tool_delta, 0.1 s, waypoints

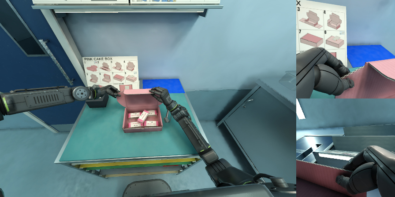R 21 373 406, -81 5 58, -8 -100 -3, 0, tips 18 37 103, 18 49 107, 4 46 105, -11 42 103, -24 41 92. L -171 410 424, 77 64 2, 4 -1 -100, 0, tips 13 -36 104, 18 -45 106, 3 -44 105, -10 -42 102, -23 -40 92. Base. Head -5 46. Camera 1451, 0 72 69, 100 0 0

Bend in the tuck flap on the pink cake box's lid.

R498521485531503538500t500499500i500501500m501502500r500501499l500503500 L502501501499500499501t504464476i498526485m501508496r500504498l500499500 B500500500 E499500
